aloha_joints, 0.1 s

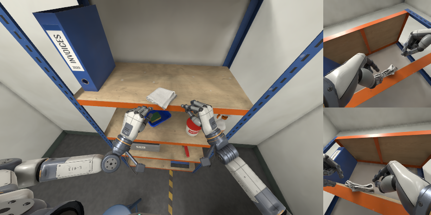R joints -7 38 -21 120 -161 -20 -154, 427 -63 1339, 69 70 -18, 26 -1 97, 0, tips 10 45 122, 21 49 125, 6 44 71, -10 40 63, -21 39 57. L joints 29 63 -80 131 -87 -58 125, 406 79 1313, 86 -42 -30, -28 11 -95, 7, tips 15 -31 124, 15 -62 125, 7 -43 74, -10 -40 66, -21 -39 60. Torso joints 875. Camera 119 7 1666, 67 6 -74, 8 -100 0
[0.503, 1.099, -1.404, 2.282, -1.511, -1.019, 2.178, 0.07, 0.015, -0.031, 0.124, 0.015, -0.062, 0.125, 0.007, -0.043, 0.074, -0.010, -0.040, 0.066, -0.021, -0.039, 0.060, -0.117, 0.657, -0.360, 2.098, -2.803, -0.347, -2.691, 0.00, 0.010, 0.045, 0.122, 0.021, 0.049, 0.125, 0.006, 0.044, 0.071, -0.010, 0.040, 0.063, -0.021, 0.039, 0.057, 0.875]

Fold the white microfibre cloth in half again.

[0.496, 1.022, -1.436, 2.250, -1.525, -1.115, 2.158, 0.28, 0.015, -0.017, 0.124, 0.015, -0.076, 0.125, 0.007, -0.043, 0.074, -0.010, -0.040, 0.066, -0.021, -0.039, 0.060, -0.116, 0.658, -0.360, 2.096, -2.803, -0.349, -2.690, 0.00, 0.012, 0.045, 0.122, 0.021, 0.048, 0.125, 0.006, 0.044, 0.069, -0.010, 0.041, 0.062, -0.021, 0.040, 0.056, 0.876]
